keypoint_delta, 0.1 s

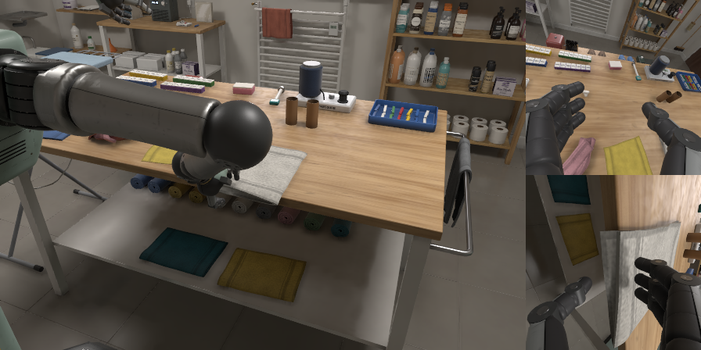R -110 612 957, 25 70 67, 27 -71 65, 56, tips 0 -38 145, 23 36 147, 0 36 147, -23 36 147. L -406 220 1387, 49 55 68, 87 -20 -46, 76, tips 0 48 145, 23 -46 147, 0 -46 147, -23 -46 147. Camera 1466, 0 51 86, 100 1 0

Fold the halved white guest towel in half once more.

R503519498507489516503481508t500500500i500501500m500500500r500501500 L501501500496500503503498499t500500500i500501500m500500500r500500500
